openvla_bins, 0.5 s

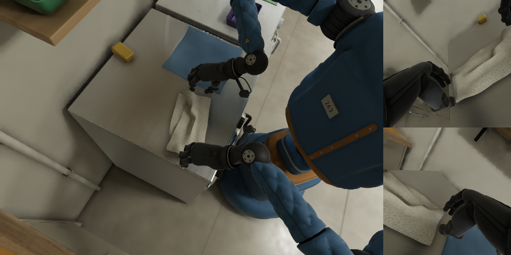R 32 -139 825, -28 34 90, -94 -28 -18, 34, tips 17 22 123, 26 72 125, 6 72 124, -15 72 121. L 14 97 736, -23 36 90, 95 26 14, 34, tips 16 -21 123, 26 -72 124, 6 -72 124, -15 -73 121. Camera 1618, 9 -39 -92

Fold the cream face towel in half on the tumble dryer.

139 137 135 127 130 131 90 128 128 128 128 128 128 128 128 128 128 128 128 133 127 138 128 129 130 90 128 128 128 128 128 128 128 128 128 128 128 128
